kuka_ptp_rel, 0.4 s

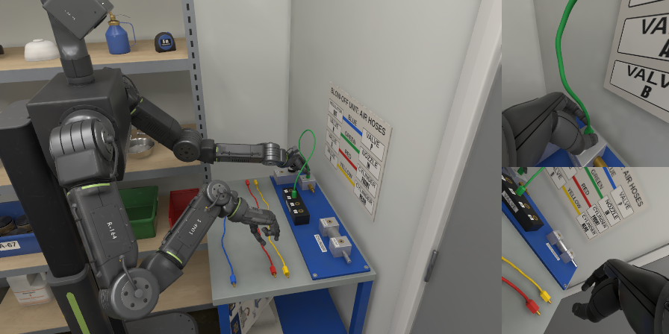R joints 8 40 -35 128 -8 -80 44, 464 -222 139, 23 -26 -94, 97 0 24, 13, tips 12 21 105, 13 57 105, 5 37 62, -8 34 55, -18 33 50. L joints 39 -1 -16 48 -34 -45 115, 731 177 82, 65 -28 -70, -40 -92 0, 9, tips 14 -24 104, 13 -54 105, 5 -37 59, -8 -34 52, -18 -33 47. Torso joints 870. Base. Camera 276 -891 767, 18 85 -50, 97 -22 -3

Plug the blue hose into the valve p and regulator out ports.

R: PTP_REL {A1 -8.70, A2 -12.75, A3 9.46, A4 -0.33, A5 -7.73, A6 -0.46, A7 -14.95}
R: GRIP(12.6)
L: PTP_REL {A1 -6.54, A2 4.16, A3 -2.53, A4 16.50, A5 5.70, A6 -8.21, A7 -6.47}
L: GRIP(13.4)
L: SET_thumb({thumb_x 0.4, thumb_y -2.6, thumb_z 0.0})
L: SET_index({index_x 0.7, index_y 1.7, index_z 0.0})
L: SET_middle({middle_x 0.0, middle_y 0.0, middle_z 2.5})
L: SET_ring({ring_x 0.0, ring_y 0.3, ring_z 1.5})
L: SET_little({little_x -0.2, little_y 0.2, little_z 1.1})
SET_torso({t1 1.1})
